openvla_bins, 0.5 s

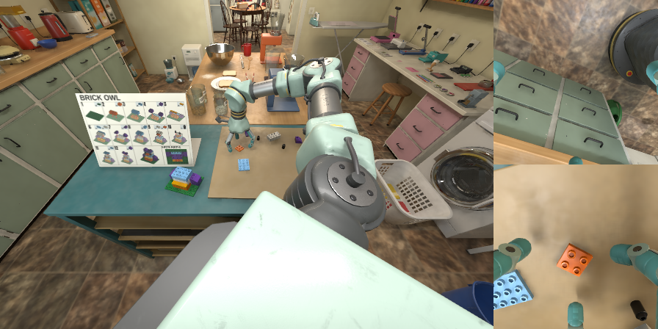R -34 -100 774, 0 64 77, 70 -55 46, 85, tips 0 -57 147, 40 23 146, -43 24 147. L -523 390 115, 0 64 77, 59 -62 52, 142, tips 0 82 147, 71 -41 147, -71 -41 147. Base. Head -54 50. Camera 1435, 0 -64 -77

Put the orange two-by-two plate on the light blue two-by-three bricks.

128 133 133 128 128 128 86 128 142 121 121 123 119 139 122 117 128 128 128 128 128 128 255 128 128 128 128 128 128 128 128 128 128 128 128 128 128
